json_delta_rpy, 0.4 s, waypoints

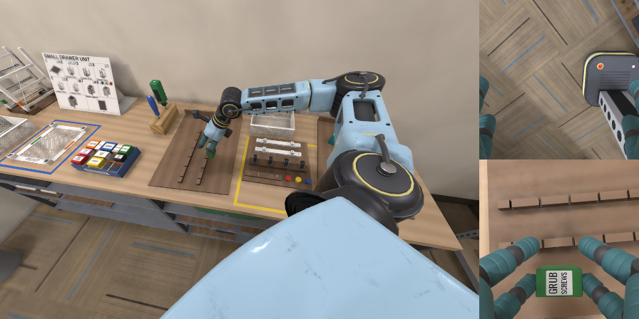R 511 -235 939, 39 30 -87, 60 -80 0, 31, tips 19 -24 131, 19 24 131, -19 26 131, -19 -26 131. L 378 426 1142, 0 0 -100, 0 -100 0, 112, tips 19 66 131, 19 -66 131, -19 -66 131, -19 66 131. Base. Head -41 53. Camera 109 -49 1399, 45 -40 -80, -66 -75 0

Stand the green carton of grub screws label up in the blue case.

{"right": {"position": {"x": -1.8, "y": -1.8, "z": 0.5}, "rotation": {"roll": 0.1, "pitch": -0.1, "yaw": 0.0}, "thumb": {"thumb_x": 0.0, "thumb_y": -0.1, "thumb_z": 0.0}, "index": {"index_x": 0.0, "index_y": 0.1, "index_z": -0.2}, "middle": {"middle_x": 0.0, "middle_y": -21.0, "middle_z": -7.0}, "ring": {"ring_x": 0.0, "ring_y": 21.6, "ring_z": -6.5}}, "left": {"position": {"x": -2.2, "y": -2.0, "z": 1.3}, "rotation": {"roll": 0.1, "pitch": -0.1, "yaw": 0.0}}, "base": {"forward": 25.1, "left": 20.8, "turn_left": 0.1}, "head": {"pan": 0.2, "tilt": 0.0}}
